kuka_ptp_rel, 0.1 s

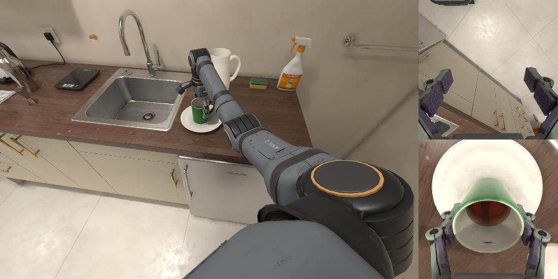R joints 54 19 52 12 -107 89, 630 -384 63, 1 0 -100, 98 -18 0, 76. L joints 0 135 118 131 -70 21, 403 337 256, 0 0 -100, 0 100 0, 106. Torso joints 754. Camera 118 -47 574, 52 -39 -76, -60 -80 0

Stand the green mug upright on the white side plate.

R: PTP_REL {A1 0.05, A2 -0.03, A3 -0.21, A4 -0.04, A5 0.15, A6 -0.03}
R: GRIP(63.2)
L: PTP_REL {A1 -0.07, A2 0.11, A3 -0.04, A4 0.09, A5 0.07, A6 -0.06}
